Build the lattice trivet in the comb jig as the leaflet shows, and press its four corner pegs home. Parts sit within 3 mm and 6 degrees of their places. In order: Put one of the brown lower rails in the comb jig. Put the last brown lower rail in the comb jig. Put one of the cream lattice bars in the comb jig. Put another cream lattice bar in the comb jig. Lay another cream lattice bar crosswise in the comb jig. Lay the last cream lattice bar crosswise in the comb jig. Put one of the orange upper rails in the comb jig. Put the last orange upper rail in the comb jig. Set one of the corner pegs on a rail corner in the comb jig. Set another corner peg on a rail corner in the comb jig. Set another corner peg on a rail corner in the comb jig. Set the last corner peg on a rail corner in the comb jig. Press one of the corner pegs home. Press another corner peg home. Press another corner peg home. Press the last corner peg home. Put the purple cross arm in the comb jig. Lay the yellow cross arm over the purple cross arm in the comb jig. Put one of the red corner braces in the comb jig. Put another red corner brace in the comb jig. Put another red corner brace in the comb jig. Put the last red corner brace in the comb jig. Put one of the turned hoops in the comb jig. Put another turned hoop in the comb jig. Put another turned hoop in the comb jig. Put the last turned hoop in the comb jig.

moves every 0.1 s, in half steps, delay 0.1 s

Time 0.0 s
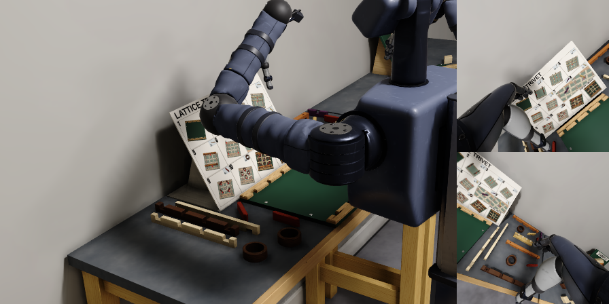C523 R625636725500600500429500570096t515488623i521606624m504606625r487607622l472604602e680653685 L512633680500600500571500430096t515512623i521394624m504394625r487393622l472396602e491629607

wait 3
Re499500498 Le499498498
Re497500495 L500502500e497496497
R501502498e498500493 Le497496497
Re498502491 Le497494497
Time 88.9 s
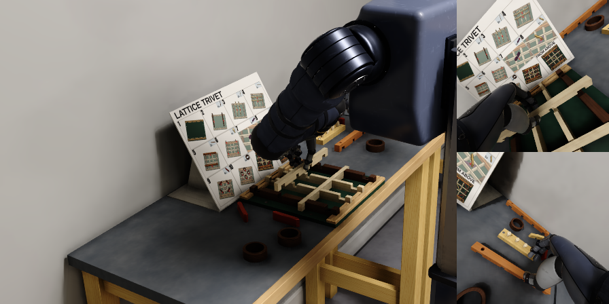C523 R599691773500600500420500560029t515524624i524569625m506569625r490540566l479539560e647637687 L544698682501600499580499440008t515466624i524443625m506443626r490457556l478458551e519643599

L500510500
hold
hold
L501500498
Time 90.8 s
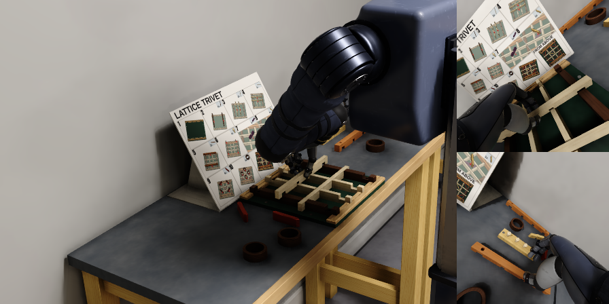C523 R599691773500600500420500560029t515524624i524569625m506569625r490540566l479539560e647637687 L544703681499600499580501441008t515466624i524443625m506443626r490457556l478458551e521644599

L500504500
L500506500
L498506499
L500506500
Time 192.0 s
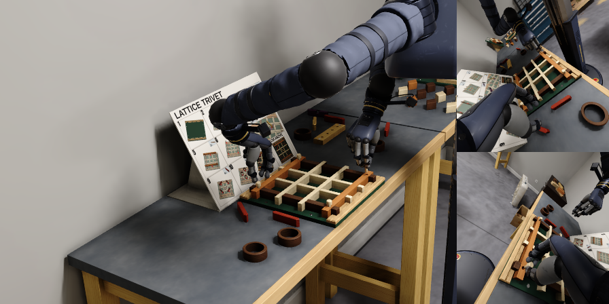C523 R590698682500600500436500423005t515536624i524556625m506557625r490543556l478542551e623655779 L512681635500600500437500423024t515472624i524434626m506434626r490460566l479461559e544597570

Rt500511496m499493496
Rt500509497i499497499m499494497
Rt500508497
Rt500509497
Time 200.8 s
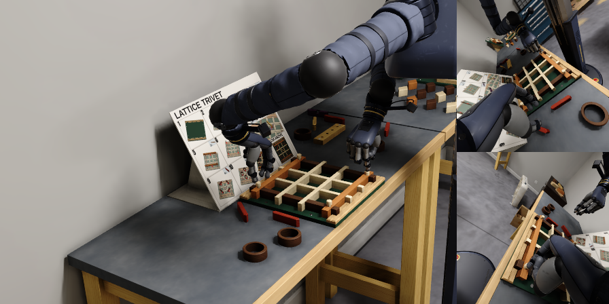C523 R590702682499600499436499423000t521544580i518544623m506543574r490541566l477539560e624654780 L512681635500600500437500423024t515472624i524434626m506434626r490460566l479461559e544597570

R503506505i498511503
R501494504i498511503
R499482502i499505502
R498472499i500498500
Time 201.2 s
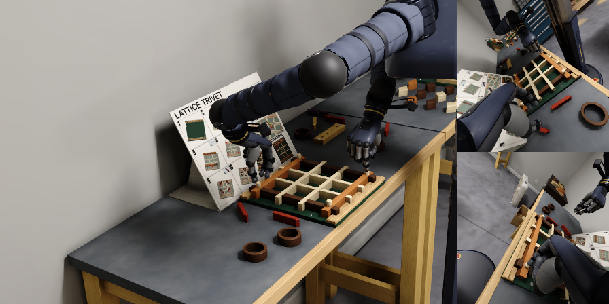C523 R590701682500600500436500423000t521544580i517552625m506543574r490541566l477539560e624654780 L512681635500600500437500423024t515472624i524434626m506434626r490460566l479461559e544597570

R499468498i501494499
R492472490500498500500
R483476479i500497499
R471484463500498500500
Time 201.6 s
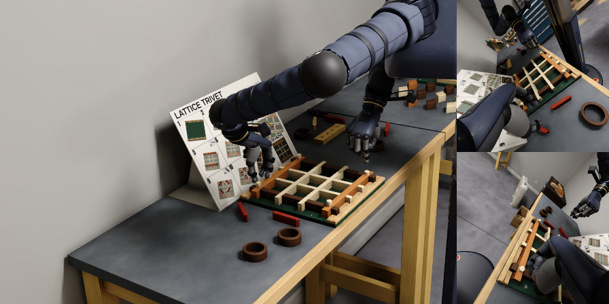C523 R589695681500600500436499423000t521544580i517549625m506543574r490541566l477539560e622654779 L512681635500600500437500423024t515472624i524434626m506434626r490460566l479461559e544597570

R460492450500498500500i500499500
R454496442500496500500i500499500e443514441
R451500437500496500500e440510438
R449500434500496500500i500499500
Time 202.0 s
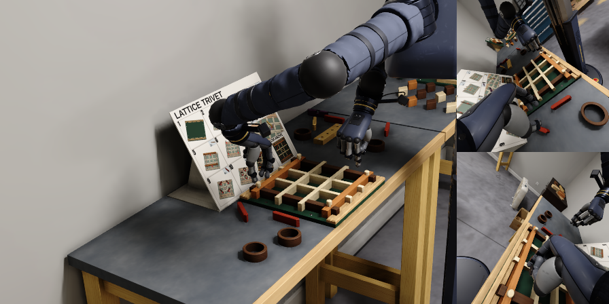C523 R580692669500600500438500422000t521544580i517548625m506543574r490541566l477539560e612658768 L512681635500600500437500423024t515472624i524434626m506434626r490460566l479461559e544597570

R449498434500496500500
R451498437i500501500
R451500437500496500500
R451500437
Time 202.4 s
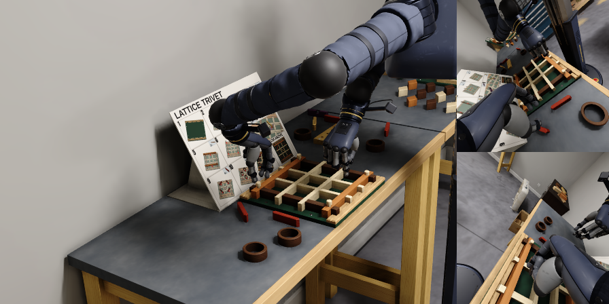C523 R569693655500600500440500420000t521544580i518546624m506543574r490541566l477539560e601659753 L512681635500600500437500423024t515472624i524434626m506434626r490460566l479461559e544597570

R451498437498496501500i500502501
R456500442i500502501
R462504450499498502500
R475510468
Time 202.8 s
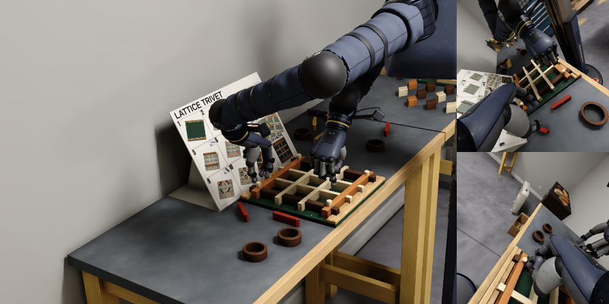C523 R559693642500600500442500418000t521544580i518546624m506543574r490541566l477539560e593657740 L512681635500600500437500423024t515472624i524434626m506434626r490460566l479461559e544597570

R489516487
R497518497e498498499
R499518502
R499514502
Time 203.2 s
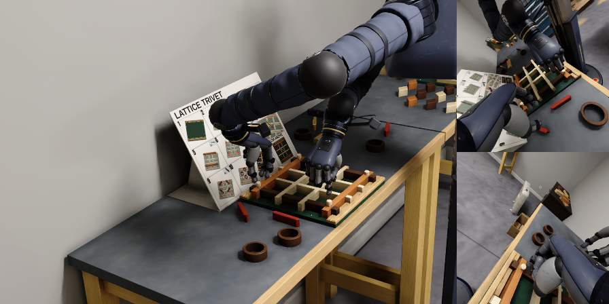C523 R556696638500600500443500418000t521544580i518547624m506543574r490541566l477539560e591656735 L512681635500600500437500423024t515472624i524434626m506434626r490460566l479461559e544597570

R500508500
hold
hold
R502500501
hold
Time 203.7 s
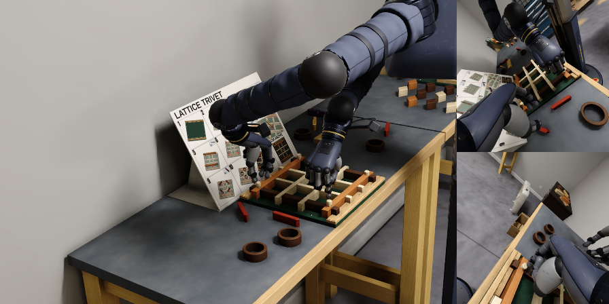C523 R556698638500600500443500418000t521544580i518547624m506543574r490541566l477539560e591656735 L512681635500600500437500423024t515472624i524434626m506434626r490460566l479461559e544597570

hold
R500500500
hold
R500502500
R502504499
R504508499
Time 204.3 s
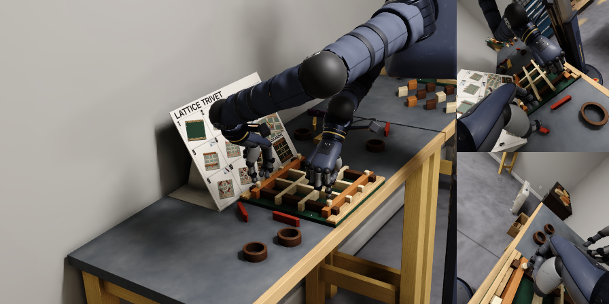C523 R556698638500600500443500418000t521544580i518547624m506543574r490541566l477539560e592656735 L512681635500600500437500423024t515472624i524434626m506434626r490460566l479461559e544597570

R502510501
R502510501
R500508500
R500508500i499501500
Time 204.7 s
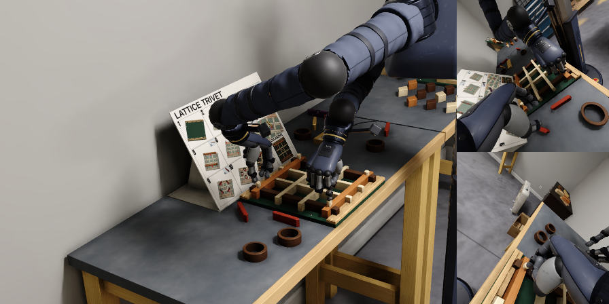C523 R556700637499600500443499418000t521544580i518547624m506543574r490541566l477539560e592656735 L512681635500600500437500423024t515472624i524434626m506434626r490460566l479461559e544597570

R499510502
R501512502
R501514504
R501516504t500501500i499503501
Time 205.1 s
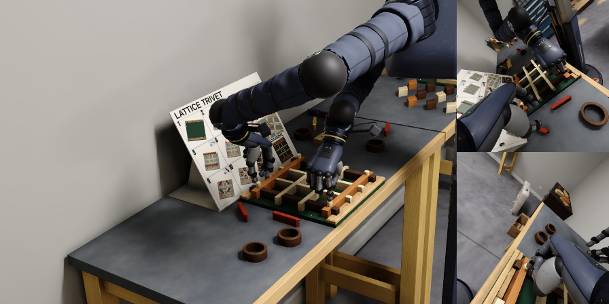C523 R556700637499600499443499418000t521543580i518545623m506543574r490541566l477539560e593656735 L512681635500600500437500423024t515472624i524434626m506434626r490460566l479461559e544597570

R501516504
R501518504502500499500
R500522506i499504501
R500522506
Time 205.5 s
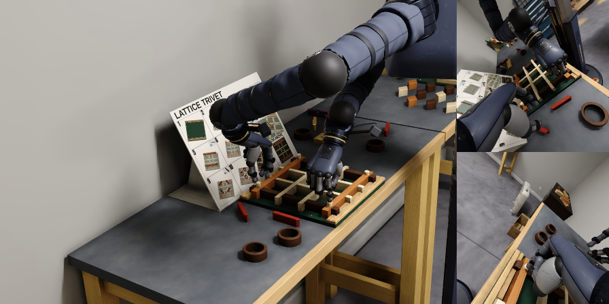C523 R556701637499600499443498418000t521544580i518544623m506543574r490541566l477539560e593657735 L512681635500600500437500423024t515472624i524434626m506434626r490460566l479461559e544597570

R500522506i499505502
R501520504i498509503
hold
Ri498507502
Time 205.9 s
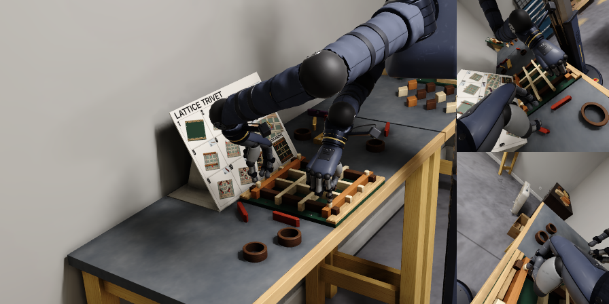C523 R556702637499600498443498418000t521544580i518544623m506543574r490541566l477539560e593657734 L512681635500600500437500423024t515472624i524434626m506434626r490460566l479461559e544597570

R502522507i498509503
hold
R502522507i498510503
Ri498511503
